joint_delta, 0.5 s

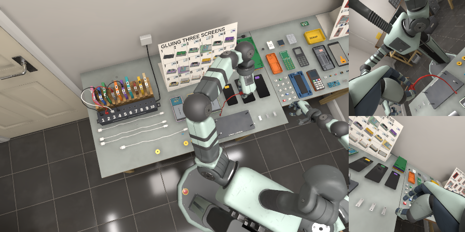R joints 111 33 68 102 39 3 -41, 539 -36 145, -9 24 -97, 89 45 2, 13, tips 13 22 105, 13 58 106, 5 36 63, -8 34 56. L joints 163 32 7 93 -26 -93 -102, 399 245 346, 6 -6 -100, 64 77 0, 4, tips 12 -28 104, 13 -51 105, 5 -37 52, -8 -36 47. Torso joints 698. Base. Camera -56 339 1253, 24 11 -96, 49 -87 2

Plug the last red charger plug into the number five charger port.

R503507501519506515524501t500500500i500500500m500500500r500500500 L542523550472643459474496t502490497i501510497m500500500r500500500 B500500500
